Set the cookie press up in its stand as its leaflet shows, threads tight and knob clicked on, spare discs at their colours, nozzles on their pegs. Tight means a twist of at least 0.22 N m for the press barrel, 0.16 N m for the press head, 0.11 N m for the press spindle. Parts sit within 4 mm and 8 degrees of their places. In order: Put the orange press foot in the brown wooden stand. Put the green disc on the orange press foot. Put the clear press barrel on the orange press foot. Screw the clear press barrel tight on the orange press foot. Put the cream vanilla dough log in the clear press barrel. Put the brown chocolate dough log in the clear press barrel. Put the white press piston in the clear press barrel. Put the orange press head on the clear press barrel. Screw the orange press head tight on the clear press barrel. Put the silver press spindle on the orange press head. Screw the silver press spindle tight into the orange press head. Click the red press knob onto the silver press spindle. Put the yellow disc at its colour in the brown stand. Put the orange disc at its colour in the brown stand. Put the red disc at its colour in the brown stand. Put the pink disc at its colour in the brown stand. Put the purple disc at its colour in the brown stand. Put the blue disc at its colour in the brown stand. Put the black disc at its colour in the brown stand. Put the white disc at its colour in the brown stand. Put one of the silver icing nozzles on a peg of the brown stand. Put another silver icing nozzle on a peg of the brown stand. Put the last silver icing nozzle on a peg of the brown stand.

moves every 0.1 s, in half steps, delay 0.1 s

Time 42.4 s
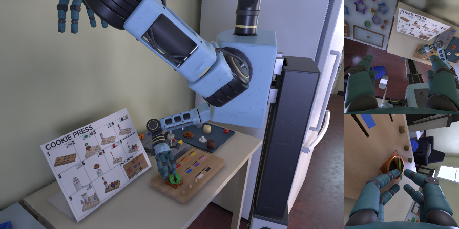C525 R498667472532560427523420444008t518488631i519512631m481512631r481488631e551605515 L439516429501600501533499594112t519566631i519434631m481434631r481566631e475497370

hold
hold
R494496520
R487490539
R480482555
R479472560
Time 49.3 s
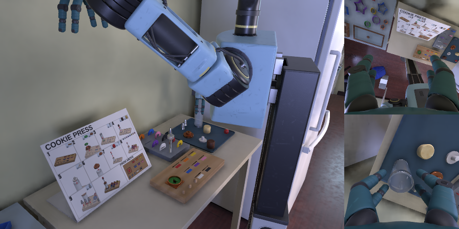C525 R543656615500600500488499401059t518462631i519537631m481537631r481463631e583571558 L439516429501600501533499594112t519566631i519434631m481434631r481566631e475497370

R503502498
hold
hold
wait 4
Rt500505500i500495500m500495500r500505500
hold
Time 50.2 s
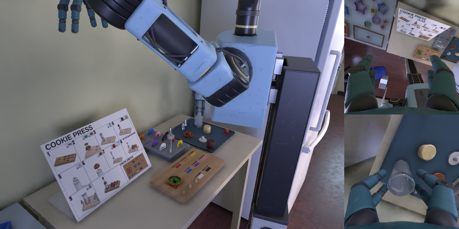C525 R543657615500600500488500401059t518462631i519537631m481537631r481463631e582572557 L439516429501600501533499594112t519566631i519434631m481434631r481566631e475497370

Rt500505500
Rt500505500i500495500m500495500r500505500
Rt500505500i500495500m500495500r500505500
Rt500505500i500495500m500495500r500505500
Rt500505500i500494500m500495500r500505500
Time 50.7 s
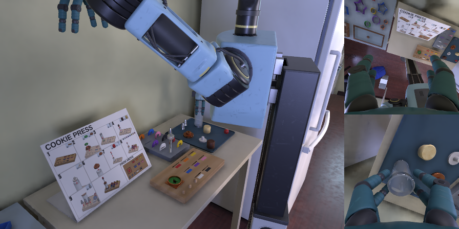C525 R543657615500600500488500401044t518470631i519530631m481530631r481470631e582572557 L439516429501600501533499594112t519566631i519434631m481434631r481566631e475497370

Rt500505500i500494500m500494500r500506500
Rt500505500i500494500m500494500r500502500
Rt501500500i500494500m500499500r500500499
R501498497t500506498i500491497m500490497r500510497
Rt500512496i500483494m500482494r500520494
Ri500483494m500481494r500521494
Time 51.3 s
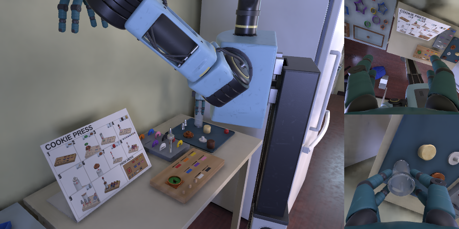C525 R543657615500600500488500401034t519474631i519524632m481527632r481471631e582572557 L439516429501600501533499594112t519566631i519434631m481434631r481566631e475497370

hold
hold
R501474497
R496450498
R478432490500496500500
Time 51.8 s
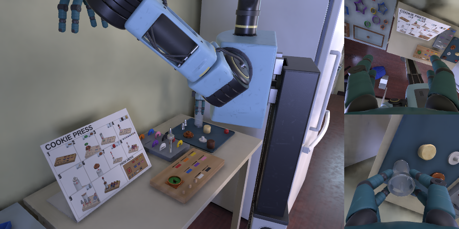C525 R543656615500600500488500401031t519476630i519523631m481525631r481473631e583571557 L439516429501600501533499594112t519566631i519434631m481434631r481566631e475497370

R454426479500494500500t499511497i500483494m500481494r500520494
R427426466500486500500t499513497i500481493m500479493r500523493
R405428453500480500500t499514496i500478492m500476492r500525492
R395434438500474500500t500515495i500477491m500475491r500526491
R393438428500470500500
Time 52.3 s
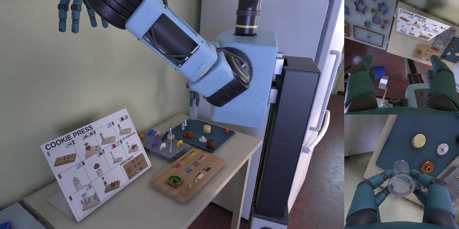C525 R531641611500600501495501400030t519477630i519523631m481525631r481474631e584565560 L439516429500600501533499594112t519566631i519434631m481434631r481566631e475497370

R401446421498468501500
R407452416498466501500
R412460409498462501500
R414466405498460501500
R419470397498458501500
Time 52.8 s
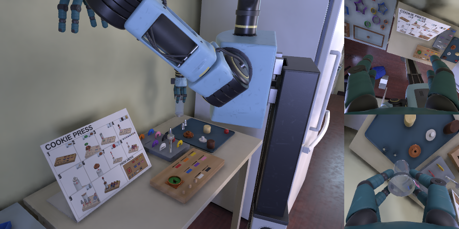C525 R509630594501600501519501402030t520477630i519523631m481525631r481474631e577565562 L439516429500600500533499594112t519566631i519434631m481434631r481566631e475497370

R423474392498458501500
R432476384498456501500
R439476380498456501500
R447476378499454503500t499513496i501477491m501475490r501525491
R450478375499454503500
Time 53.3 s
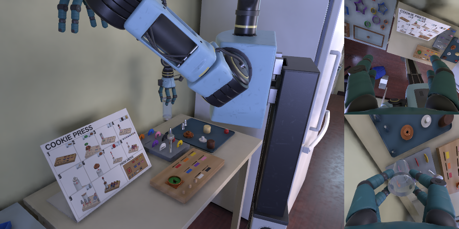C525 R493625571501600501550500413029t520478630i519523631m481525631r481474631e568571560 L439516429501600500533499594112t519566631i519434631m481434631r481566631e475497370

R459484375498454501500
R467492372498454501500
R476500371498456501500
R484506369498456501500
R493510368497456499500t498513496i501477491m501475491r501525491
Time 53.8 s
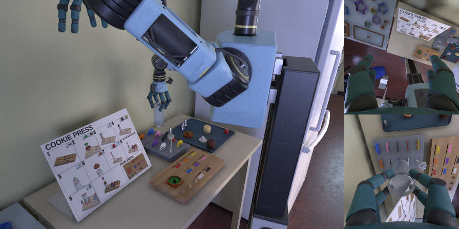C525 R484622544500600501577501436029t520478630i519522631m481525631r481474631e558578556 L439516429501600501533499594112t519566631i519434631m481434631r481566631e475497370

R500514368497456499500i501477491m501475491r501525491
R509520367498458501500i501478491m501475491r501525491
R519524368498460501500i501478491m501475491r501525491
R529528369500462500500i501478491m501475491r501525491e477538456
R536530373500464500500i501478492m501475491r501525491e480538453
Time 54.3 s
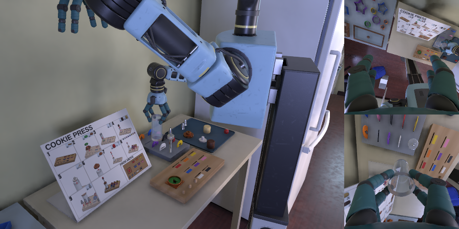C525 R483626515500600500593500464029t519477630i519522630m481525631r481474631e550585549 L439516429501600501533499594112t519566631i519434631m481434631r481566631e475497370

R545532375498466501500i501478492m501475491r501525491e485538453
R549536379497468499500i502478492m502475491r502525491
R554538383497470499500i502478492m502475491r502525491
R555538392499474498500i502478492m502475491r502525491
R554536409498482501500i502478492m502475491r502525491
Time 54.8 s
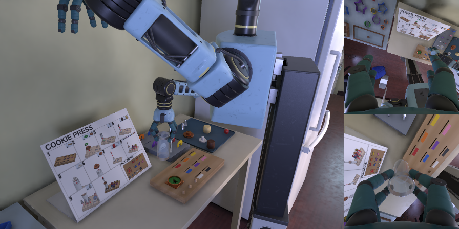C525 R493634488500600500599500489029t519477630i519522631m481525631r481474631e546593539 L439516429501600501533499594112t519566631i519434631m481434631r481566631e475497370

R551534428498488501500i502478492m502475491r502525491
R543532447i502478492m502475491r502525491
R533530463i502478492m502475491r502525491
R521524480i502478492m502475491r502526491
R511514491i502478492m502475491r502526491
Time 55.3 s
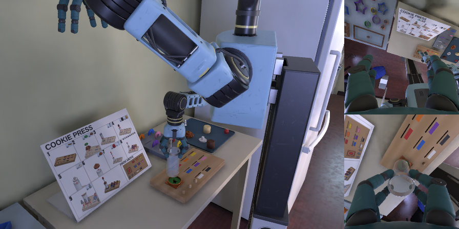C525 R502642472500600500600500498029t519477630i519522631m481525631r481474631e547598532 L439516428501600501533499594112t519566631i519434631m481434631r481566631e475497370

Ri502478492m502475491r502526491
R503502498i502478492m502475491r502526491
Ri502478492m502475491r502526491
Rt499512497i502478492m502475491r502526491
R503498501i502478492m502475491r502526491
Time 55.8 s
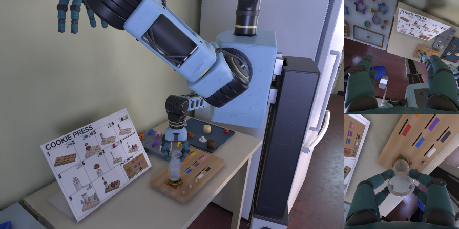C525 R504644471500600500600500498029t519477630i519522631m481525631r481474631e548598531 L439516429501600501533499594112t519566631i519434631m481434631r481566631e475497370

Ri502478492m502475491r502526491
Ri502478492m502475491r502526491
Ri502478492m502475491r502526491
Ri502478492m502475491r502526491
Ri502478492m502475491r502526491
Ri502478492m502475491r502526491
Ri502478492m502475491r502526491
Ri502478492m502475491r502526491
Ri502478492m502475491r502526491
Ri502478491m502475490r502526490
R503500501i503478491m503475490r503526490
R504500502i503478492m503475491r503526491
Ri503478492m503475491r503526491
Ri503478492m503475491r503526491
Ri503478492m503475491r503526491
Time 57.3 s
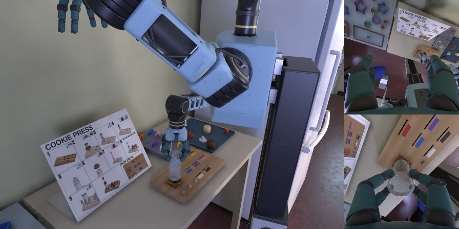C525 R504644471500600500600500498029t519477630i519522630m481525631r481474631e548598532 L439516429501600501533499594112t519566631i519434631m481434631r481566631e475497370

Ri503478492m503475491r503526491
Ri503478492m503475491r503526491
R501504502i503478492m503475491r503526491
R504512502i503478492m503475491r503526491
R504520502i503478492m503475491r503526491
R506524501i503478492m503475491r503526491
R504520500t498513496i503478491m503475490r503526490
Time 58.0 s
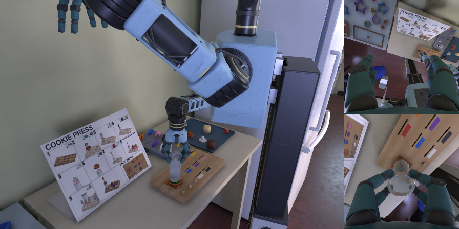C525 R504646471500600500600500498029t519477630i519522630m481525631r481474631e549598532 L439516429501600501533499594112t519566631i519434631m481434631r481566631e475497370

R504512500i503478491m503475490r503526490
Ri503478492m503475491r503526491
Ri503479492m503475490r503526490
Ri503479492m503475490r503526490
Ri503479492m503475490r503526490
R503504501i503479492m503475490r503526490
Ri503479492m503475490r503526490
R503504501500514500500i503479492m503475491r503526490
R502506499500538500500i503479492m503475491r503526490e518512484
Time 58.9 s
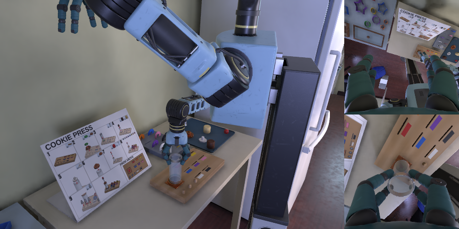C525 R504648471500600500600500498029t519477630i519522630m481525631r481473631e549598532 L439516428501600501533499594112t519566631i519434631m481434631r481566631e475497370

R502506499500572500500i503479492m503475491r503526490
R502506499500604500500i504479492m503475490r503526490
R503504501500626500500i504479492m504475490r504526490
R503504501502636499500i504479492m504475490r504526490e550528445
R503504501502638499500i504479492m504475490r504526490
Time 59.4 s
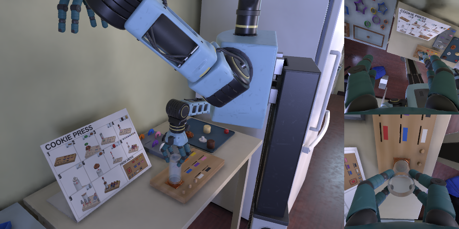C525 R505648471500600499578500437029t519477630i519522630m481525631r481474631e555602527 L439516428501600501533499594112t519566631i519434631m481434631r481566631e475497370

R503504501502638499500i504479493m504475491r504526491
R501504502500638500500i504479493m504475491r504526491
R502504503500640500500i504479492m504475491r504526491e549516424
R502502503500640500500i504478492m504475491r504526491
R504502502502640499500i504478492m504475491r504526491
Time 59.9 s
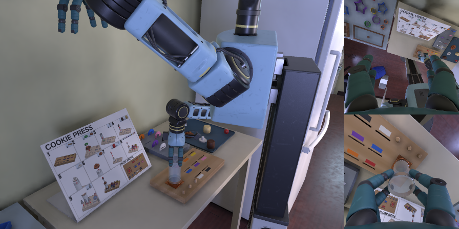C525 R505648470500600499484499401029t519478630i519522631m481525631r481474631e566607513 L439516428501600501533499594112t519566631i519434631m481434631r481566631e475497370

R504504502502640499500i504478492m504475491r504526491
R504504502502640499500i504478492m504475491r504526491
R504504502503640501500i504478492m504475491r504526491
R503502505503638501500i504478492m504475491r504526491
R505502504502638499500i504478492m504475491r504526491
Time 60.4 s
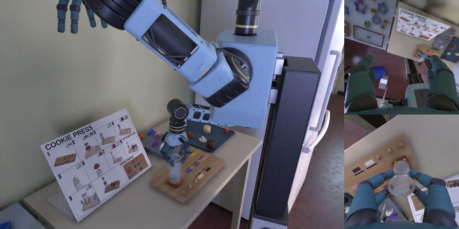C525 R504649469500600500406500465029t519478630i519522631m481525631r481474631e575607494 L439516428501600501533499594112t519566631i519434631m481434631r481566631e475497370

R503502505500640500500i504478492m504475491r504526491e518482430
R505502504502640499500i504478492m504475491r504526491e509490461
R505502504502638499500i504478492m504475491r504526491e503496489
R505502504502638499500i504478492m504475491r504526491e501500497
R504502502500638500500i504478492m504475491r504526491e499500498
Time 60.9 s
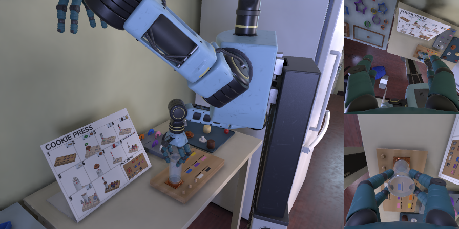C525 R503649470500600500423500564029t519478630i519522630m481525631r481474631e579604481 L439516428501600501533499594112t519566631i519434631m481434631r481566631e475497370

R506502501500638500500i504478492m504475491r504526491e499500498
R504502500500638500500i504478492m504475491r504526491e498500501
R504502500500628500500i504478492m504475491r504526491e498502504
R504502500502608499500i504478492m504475491r504526491e498500501
R504502502500576500500i504478492m504475491r504526491
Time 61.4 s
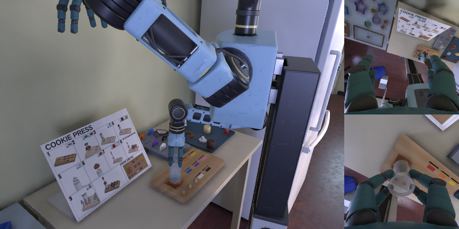C525 R503649470500600499514501599029t519478630i519522631m481525631r481474631e579604481 L439516428501600501533499594112t519566631i519434631m481434631r481566631e475497370

R504502502500540500500i504478492m504475491r504526491
R504500502500516500500i504478492m504475491r504526491
Ri504478492m504475491r504526491
Ri504478492m504475491r504526491
Ri504478492m504475491r504526491
Rt499506499i502489497m502487497r502514497
Rt500499500i500501500m500500499r500501500
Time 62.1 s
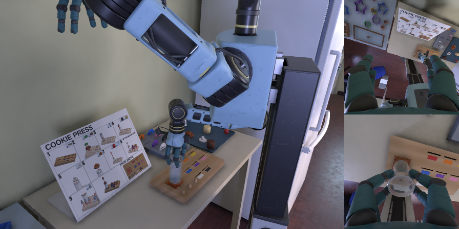C525 R503649470500600500539501592029t519477630i519522631m481525631r481474631e579604480 L439516428501600501533499594112t519566631i519434631m481434631r481566631e475497370

R503502501500488500500t500498500i500502500m500502500r500498500
R503502501500464500500t500496500i500504500m500504500r500496500e492510529
R503504501500434500500t499492500i500509500m500507500r500493500
R504504502500404500500t499490501i500510500m500507500r500493500
R502502503500384500500t499491501i500507500m500504500r500495500
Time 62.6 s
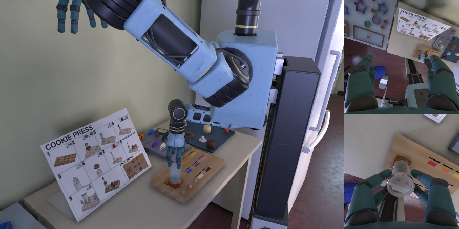C525 R503649470500600500514500599041t519471630i519528631m481530631r481468631e579605484 L439516428501600501533499594112t519566631i519434631m481434631r481566631e475497370

R502498503500374500500t500496500r500499500e468514588
R502498503500372500500t500501500r500502500
R501498502499372498500t500502500
R503500501499372498500
R503500501499372498500
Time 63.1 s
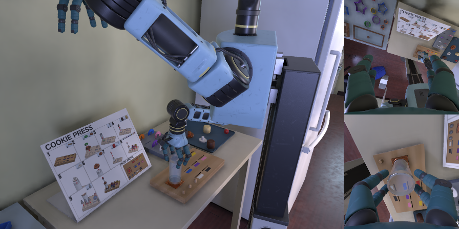C525 R503649470500600501428499569050t519467631i519533631m481533631r481466631e573608502 L439516429501600501533499594112t519566631i519434631m481434631r481566631e475497370

R503500501497372499500
R503498501497372499500
R501498502499372498500
R501498502499372498500
R500500500499372498500
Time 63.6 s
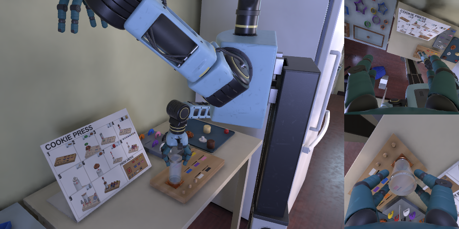C525 R504649470500600501402500478050t519467631i519533631m481533631r481467631e564606517 L439516429501600501533499594112t519566631i519434631m481434631r481566631e475497370

R502500499499372498500
R502500499499372498500
R503498501499374498500
R503498501499384498500
R503496501499402498500
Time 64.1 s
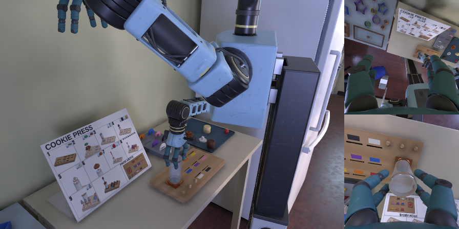C525 R505649470500600501463501407050t519467631i519533631m481533631r481467631e553601529 L439516429501600501533499594112t519566631i519434631m481434631r481566631e475497370

R503498501497432499500
R503498501500464500500
R503500501500486500500
hold
hold
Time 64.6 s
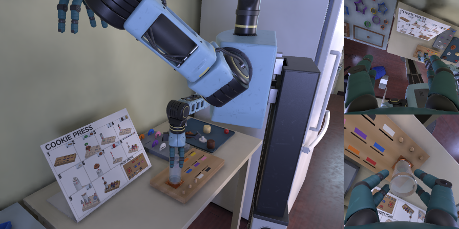C525 R505649470500600501502501400050t519467631i519533631m481533631r481467631e548597533 L439516429501600501533499594112t519566631i519434631m481434631r481566631e475497370

hold
Rt500505500i500495500m500495500r500505500
hold
Rt500505500r500505500
Rt500505500i500495500m500501500r500505500
Rt500505500i500496500r500505500
Rt500505500i500496500r500505500
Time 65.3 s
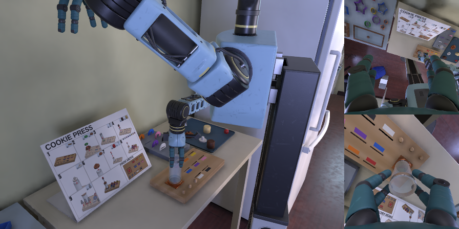C525 R505649470500600500502500400040t519473631i519528631m481530631r481472631e548597533 L439516428501600501533499594112t519566631i519434631m481434631r481566631e475497370

Rt500505500i500501500r500501500
Rt500505500
R502498499500514500500t500502499i500495499m500496500r500505499
R502500499500538500500t500507497i500483496m500485497r500515496
R502500499500568500500t500510496i500478494m500480496r500519494
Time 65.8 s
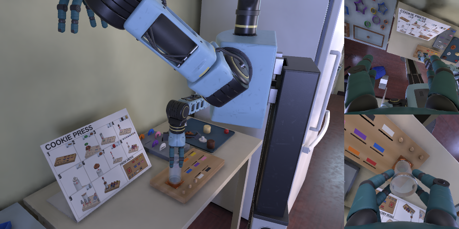C525 R505649470500600500497500400034t519478631i519528631m481531631r481475631e548597533 L439516429501600501533499594112t519566631i519434631m481434631r481566631e475497370

R502500499500598500500i500481495m500482496
R503500501500620500500t500510497m500482496r500519494
R503500501501630502500t500511496i500480493m500480494r500522492
R503500501501632502500t500513496i500478493m500478494r500524491
R502502499501632502500i500476492m500476493r500525490
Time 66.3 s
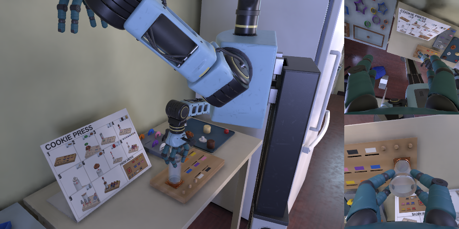C525 R504649470501600500426500433029t519480630i519525631m481529631r481476631e556602526 L439516428501600501533499594112t519566631i519434631m481434631r481566631e475497370

R503502501500632500500
R503502501500632500500r500525490
R502502503503632501500
R502502503503632501500
R502502503503634501500
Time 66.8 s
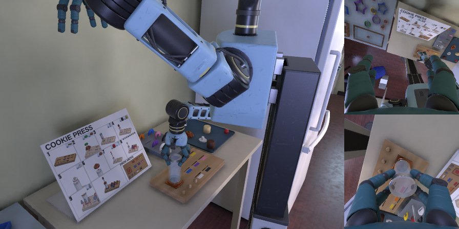C525 R504649469501600499404501527028t519480630i519525631m481529631r481476631e566607513 L439516428501600501533499594112t519566631i519434631m481434631r481566631e475497370

R503502501501634502500e538504424
R503502501503632501500
R504502502503632501500
R504500502503632501500
R504502502503632501500
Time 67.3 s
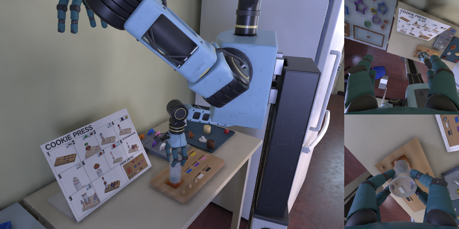C525 R503649470501600499473501596028t519480630i519525631m481529631r481476631e575608496 L439516428501600501533499594112t519566631i519434631m481434631r481566631e475497370

R504502500503632501500e520482423
R504502500503632501500e511486453
R504502502503620501500e505492478
R504502502502602499500e500498496
R504502502500572500500
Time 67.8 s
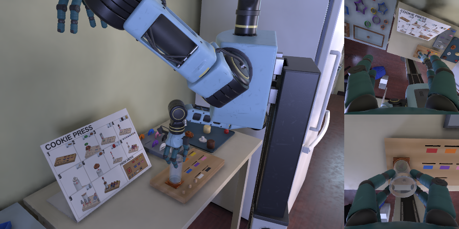C525 R504649471500600500565500576028t519480630i519524631m481528631r481476631e579604481 L439516428501600501533499594112t519566631i519434631m481434631r481566631e475497370

R504502500500538500500
hold
R504502500
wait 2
R503500501t500506498i500488496m500488497r500513496
R501500502502494499500t500501500i500501500m500501500r500501500
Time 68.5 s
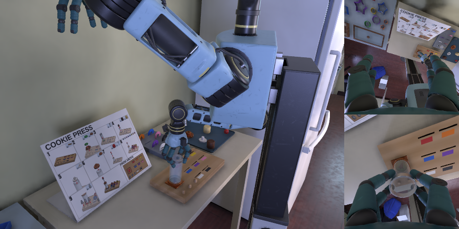C525 R504649471500600499581501558028t519480630i519524631m481528631r481476631e580604480 L439516428501600501533499594112t519566631i519434631m481434631r481566631e475497370

R503500501502472499500t500498500i500502500m500502500r500498500e492510524
R504500502500444500500t500496500i500504500m500504500r500496500
R504502502500410500500t500489500i500507500m500508500r500493500
R503502501500384500500t499487501i500507500r500492500e476518581
R501500502500368500500t499489501i500505500m500502500
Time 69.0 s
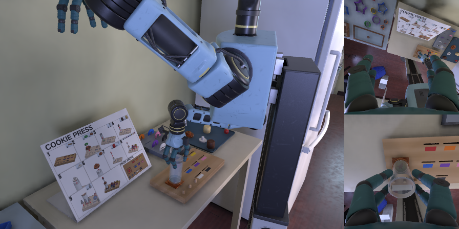C525 R504650471500600500556500583041t520473630i519530631m481534631r481469631e578606486 L439516428501600501533499594112t519566631i519434631m481434631r481566631e475497370

R501498502498362501500i500502500m500498500r500498500
R501498502497360499500t500500501
R501500502499360498500t500502500r500501500e456500591
R500500500499360498500
R502500499499360498500r500501500
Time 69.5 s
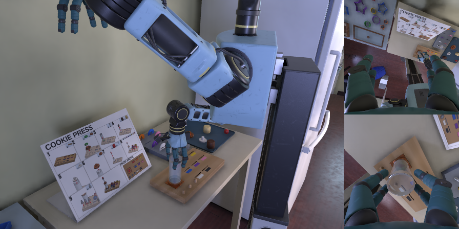C525 R503650470500600501457499590051t519466631i519533631m481534631r481466631e571608505 L439516428501600501533499594112t519566631i519434631m481434631r481566631e475497370

R503500501499360498500
R503500501499360498500
R503500501499360498500
R503498501499360498500
R503498501499360498500
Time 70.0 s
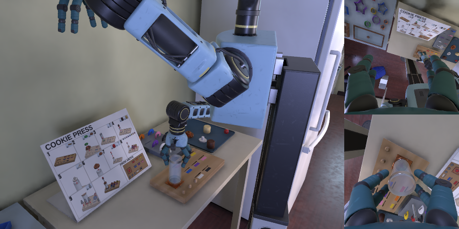C525 R504650469500600501400500508050t519467631i519533631m481534631r481466631e560605521 L439516429501600501533499594112t519566631i519434631m481434631r481566631e475497370

R503500501499362498500
R503500501499362498500
R503500501499362498500
R502500503499362498500
R504500502499362498500
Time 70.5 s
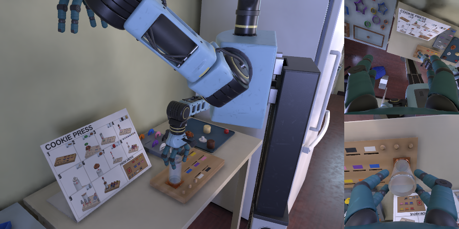C525 R505650470499600501444500417050t519467631i519533631m481534631r481467631e550599531 L439516429501600501533499594112t519566631i519434631m481434631r481566631e475497370

R503498501499364498500
R503498501501364497500
R501498502502364499500
R501498502500368500500
R500498500499384498500
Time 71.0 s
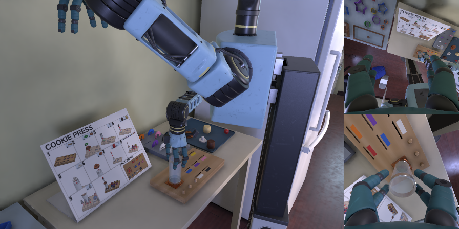C525 R505650471499600501544501410050t519467631i519533631m481534631r481467631e540591538 L439516429501600501533499594112t519566631i519434631m481434631r481566631e475497370

R503500501499408498500
R503500501500444500500
R503500501500474500500
R503498501
hold
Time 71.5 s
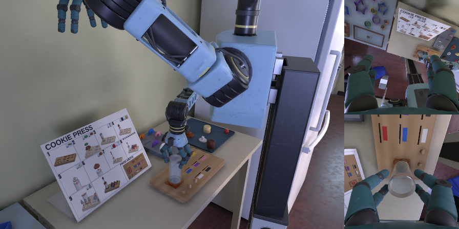C525 R505650471500600500583500444050t519467631i519533631m481534631r481467631e534586540 L439516429501600501533499594112t519566631i519434631m481434631r481566631e475497370

hold
Rt500505500i500495500m500495500r500505500
hold
R502500499t500505500m500495500r500505500
Rt500505500i500495500m500495500r500505500
Rt500505500i500495500m500501500r500505500
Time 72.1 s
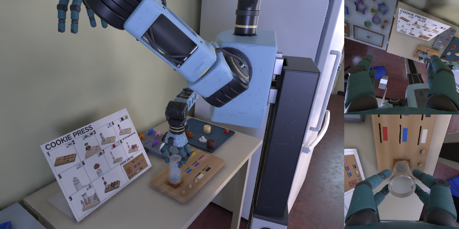C525 R505650471500600500583500444042t519472631i519529631m481530631r481471631e534586540 L439516429501600501533499594112t519566631i519434631m481434631r481566631e475497370

Rt500505500m500501500r500501500
Rt500505500i500496500
Rt499500500i500499500m500499500r500501500
Rt500503499i500494499m500493499r500508499
Rt500506498i500489497m500488498r500513497
R502500499500504500500r500512497
R503500501500526500500
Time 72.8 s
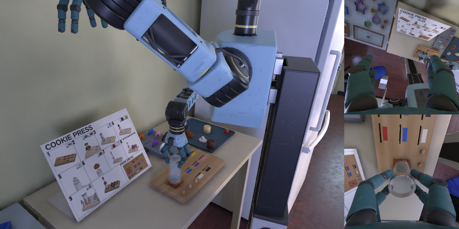C525 R505650471500600500583500444032t519477631i519525631m481529631r481473631e534586540 L439516429501600501533499594112t519566631i519434631m481434631r481566631e475497370

R503500501500554500500
R503500501500588500500
R502500499500616500500i500490497r500511497
R503500501501632502500t500507498i500488497m500488497r500513497
R503500501501636502500t500508498i500487496m500486497r500514496
